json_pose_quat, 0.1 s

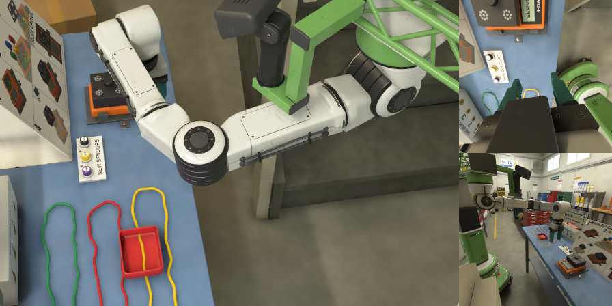R 762 239 151, -1 -1 -100, -39 -92 1, 62. Base. Camera -173 918 1417, 44 -45 -78, -68 -73 4
{"arm": {"position": [0.762, 0.239, 0.151], "rotation": [0.004, 0.980, -0.197, -0.004], "gripper": 0.062}, "base": [0.000, 0.000, 0.000]}

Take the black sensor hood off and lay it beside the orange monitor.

{"arm": {"position": [0.815, 0.234, 0.149], "rotation": [0.001, 0.974, -0.225, 0.000]}}
